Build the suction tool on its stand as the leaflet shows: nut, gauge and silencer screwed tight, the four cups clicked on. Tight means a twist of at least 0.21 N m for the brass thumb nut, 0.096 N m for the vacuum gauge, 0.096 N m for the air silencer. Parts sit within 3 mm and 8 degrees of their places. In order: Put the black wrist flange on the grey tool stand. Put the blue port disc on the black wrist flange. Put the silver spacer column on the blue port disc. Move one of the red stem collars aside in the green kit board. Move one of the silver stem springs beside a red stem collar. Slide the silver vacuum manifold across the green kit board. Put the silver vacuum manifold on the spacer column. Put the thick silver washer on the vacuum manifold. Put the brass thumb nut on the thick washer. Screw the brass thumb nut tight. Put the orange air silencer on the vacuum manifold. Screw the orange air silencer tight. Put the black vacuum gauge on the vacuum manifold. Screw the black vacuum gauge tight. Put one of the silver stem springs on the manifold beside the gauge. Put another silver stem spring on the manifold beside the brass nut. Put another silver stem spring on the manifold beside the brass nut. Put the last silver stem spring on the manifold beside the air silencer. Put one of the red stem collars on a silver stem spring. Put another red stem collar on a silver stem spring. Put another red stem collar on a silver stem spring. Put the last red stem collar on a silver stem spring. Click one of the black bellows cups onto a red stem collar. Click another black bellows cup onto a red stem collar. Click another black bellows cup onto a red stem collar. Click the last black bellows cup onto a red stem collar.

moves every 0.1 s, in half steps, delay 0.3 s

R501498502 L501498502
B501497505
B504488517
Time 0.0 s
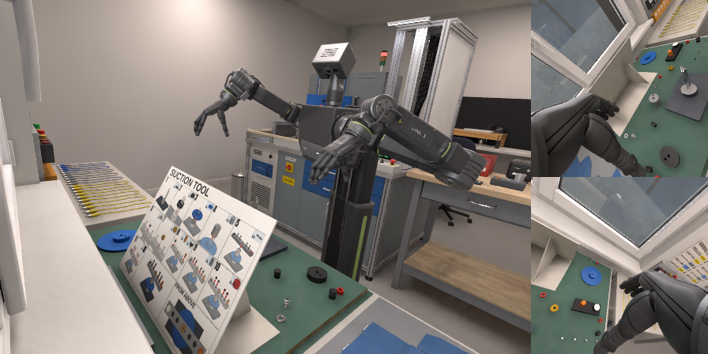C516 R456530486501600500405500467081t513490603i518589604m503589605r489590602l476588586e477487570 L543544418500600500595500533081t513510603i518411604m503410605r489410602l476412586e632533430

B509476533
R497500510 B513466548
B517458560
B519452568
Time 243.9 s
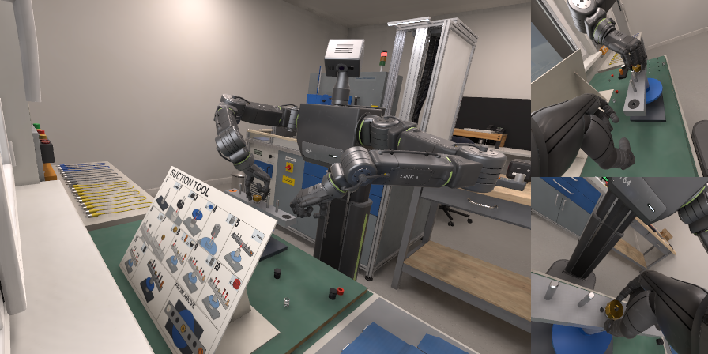C516 R498574458500600500595500532018t512518605i512560605m505537562r491534555l482533550e467510518 L533572420505596526597501477017t514481590i514440592m505463562r492466555l482467550e626528409

Rt501512497i502487496m500500497r500500497l500500498
Rt501513497i502486496l501500498
Rt501514497i502486496m500500497l501501498
Rm500500497r500500498l501501498
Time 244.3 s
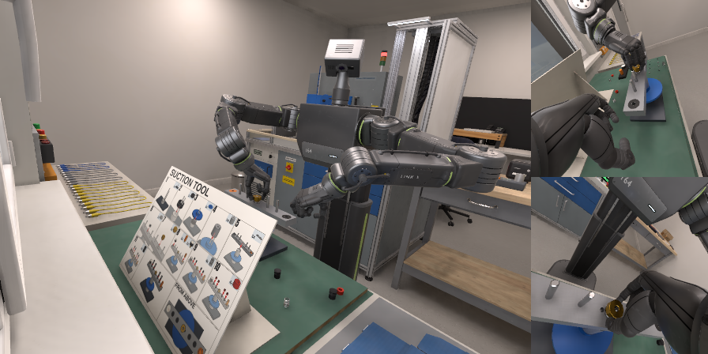C516 R498574458500600500594500533013t512521604i512557605m505537561r491534554l482533549e468510518 L533572420505596526597501477017t514481590i514440592m505463562r492466555l482467550e626528409

R501500504500508500500r500500498
R501500504500540500500m500500497r500500498l500500498
R501500504500578500500e469490554
R499500504500606500500m500500498r500500498l500500498
R499498504500620500500m500500498r500501498e466462580
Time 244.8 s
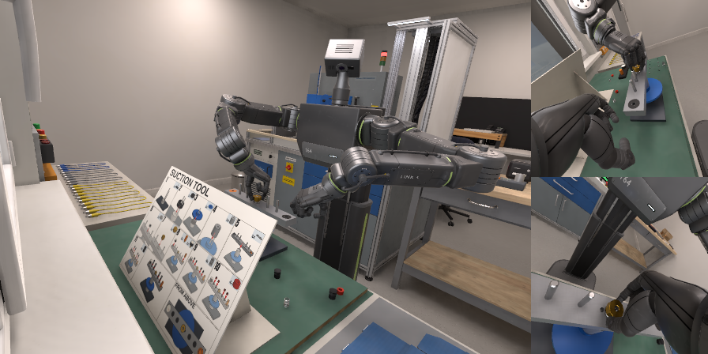C516 R498574458500600501595500532013t512521604i512556605m505537557r492534551l482534547e467510518 L533572420505596526597501477017t514481590i514440592m505463562r492466555l482467550e626528409

R499498504498624499500
R499498504498626499500t504513497m500501498r500501498l500501499
R501498502498626499500
R503498503497620497500
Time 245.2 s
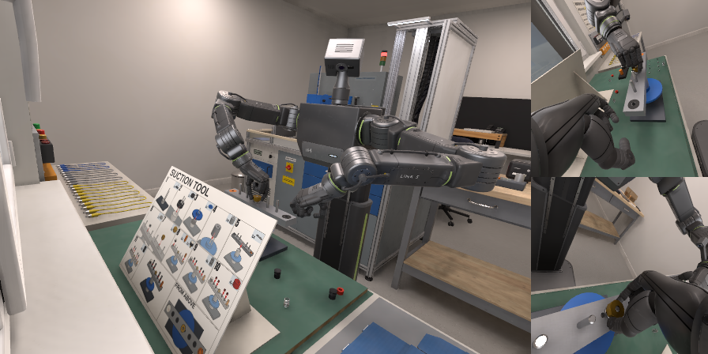C516 R498574458499600501599501483012t511522604i512556605m505537555r492534549l482534544e462507528 L533572420505596526597501477017t514481590i514440592m505463562r492466555l482467550e626528409

R501498504497586497500
hold
R501498504498518499500
hold
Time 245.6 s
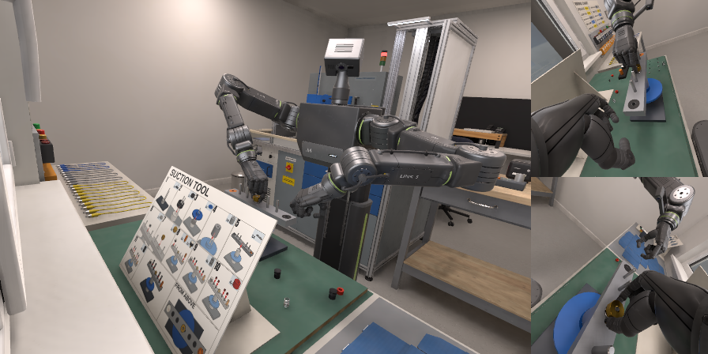C516 R498574458500600501558501419013t511521604i512555605m505538553r492535548l482535543e463492535 L532572420505596526597501477017t514481590i514440592m505463562r492466555l482467550e626528409

Rt505514496r500501499l500500499
hold
Rt505512497i502488497
Rt502506499i501494499
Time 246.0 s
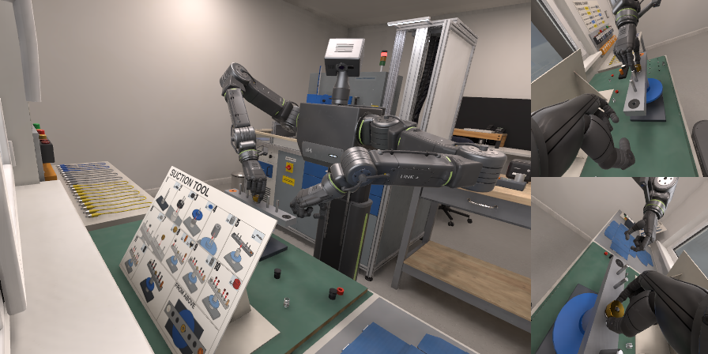C516 R498574458501600500546500411013t511521604i512556605m505538553r492535548l482535543e469482532 L533572420505596526597501477017t514481590i514440592m505463562r492466555l482467550e626528409

Rt499500500i500499500r500499501l500500501
Rt499499500i500501500
Rt500498500i500501500
Rt500498500i500502500
Rt500497500i500502500
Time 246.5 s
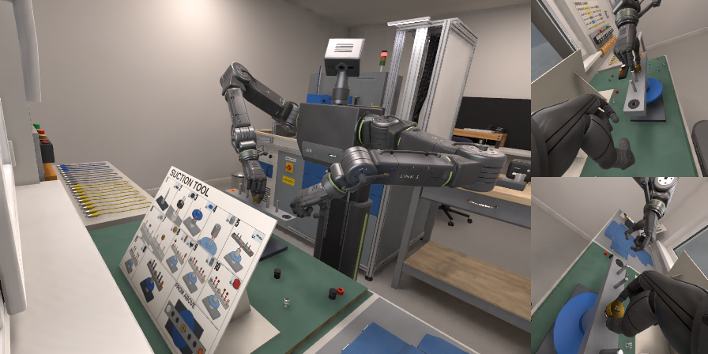C516 R498574458501600500547500411014t511520604i512557606m505538553r492535547l481535543e469482532 L533572420505596526597501477017t514481590i514440592m505463562r492466555l482467550e626528410

Rt501496500i500504500m500499504r500500502l500500501
Rt501497500m500500505r500501504l501498503
Rm500500505r500499505
Rt501500500m500500505r500499502l500499502
Rm500499504r500500502l500500501
Rm500499503r500500502l500500501
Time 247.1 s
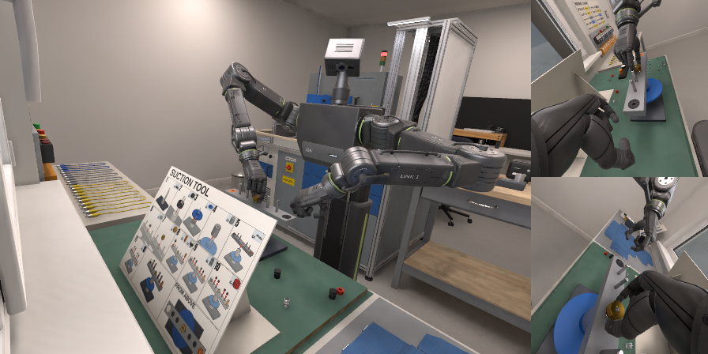C516 R498574458500600500547500412021t511516604i512561606m505537556r492535549l481534545e469482532 L533572420505596526597501477017t514481590i514440592m505463562r492466555l482467550e626528409

R501500502500478500500m500500502
R501500502500442500500l500500501e439616535
R497500503500406500500r500500502l500500501e437648526
R493498504500386500500m500500501l500500501
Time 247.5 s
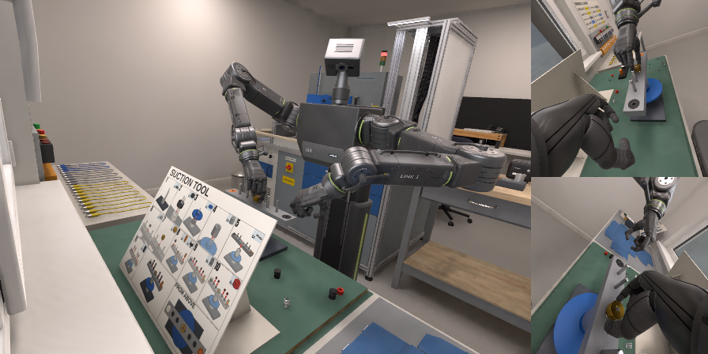C516 R498574458500600500547500412021t512516604i512562606m505536561r492534553l482533547e469482532 L533572420505596526597501477017t514481590i514440592m505463562r492466555l482467550e626528409

R496496505501376498500l501500502
R501496502501374498500e511582437
R504498501501374498500e529556417
R504498501501374498500l500500501e546528403
